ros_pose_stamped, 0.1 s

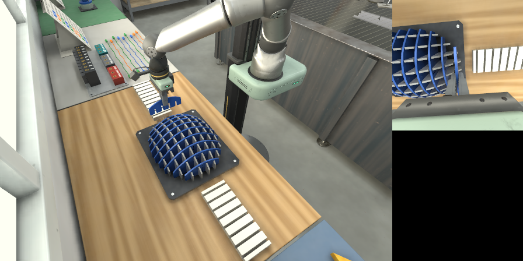R 33 -520 138, 0 0 -100, -100 -1 0, 4. Base. Camera 662 -721 674, -59 32 -74, 49 87 -2
pose: {position: {x: 0.0333, y: -0.5196, z: 0.1383}, orientation: {x: -0.711, y: 0.703, z: -0.001, w: 0.002}}
gripper: {position: 0.0043}
base: {forward: 0.0000, left: 0.0000, turn_left: 0.000}

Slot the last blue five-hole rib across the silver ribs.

pose: {position: {x: 0.0441, y: -0.5196, z: 0.1193}, orientation: {x: -0.711, y: 0.703, z: -0.003, w: 0.002}}
gripper: {position: 0.0003}
